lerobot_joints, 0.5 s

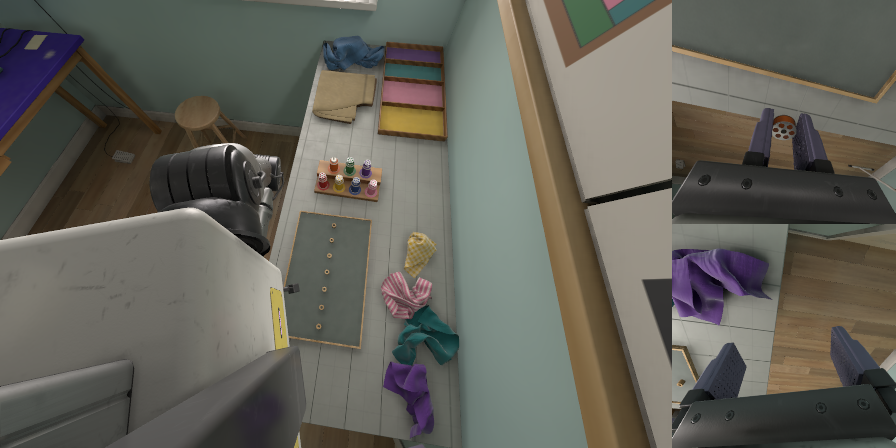R joints 16 69 -52 131 -129 79 -123, 293 -322 149, 0 0 -100, 0 -100 0, 94. L joints 1 43 -106 134 -9 -93 86, -31 146 65, 0 0 -100, -26 -97 0, 24. Torso joints 552. Head 79 69. Camera 171 55 815, 7 35 -93, 98 -20 0
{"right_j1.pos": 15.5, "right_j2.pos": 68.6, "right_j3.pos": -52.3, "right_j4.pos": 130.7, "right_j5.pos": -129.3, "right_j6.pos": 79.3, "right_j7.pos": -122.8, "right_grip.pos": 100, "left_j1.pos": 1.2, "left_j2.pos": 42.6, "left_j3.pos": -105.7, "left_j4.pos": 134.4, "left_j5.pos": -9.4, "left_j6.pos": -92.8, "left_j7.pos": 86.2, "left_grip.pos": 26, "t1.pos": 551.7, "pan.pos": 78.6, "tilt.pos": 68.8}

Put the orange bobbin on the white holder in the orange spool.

{"right_j1.pos": 15.5, "right_j2.pos": 68.7, "right_j3.pos": -52.2, "right_j4.pos": 130.8, "right_j5.pos": -129.2, "right_j6.pos": 79.4, "right_j7.pos": -122.8, "right_grip.pos": 100, "left_j1.pos": 8.9, "left_j2.pos": 57.1, "left_j3.pos": -104.3, "left_j4.pos": 136.5, "left_j5.pos": -3.2, "left_j6.pos": -79.2, "left_j7.pos": 83.3, "left_grip.pos": 17, "t1.pos": 551.2, "pan.pos": 78.6, "tilt.pos": 68.8}
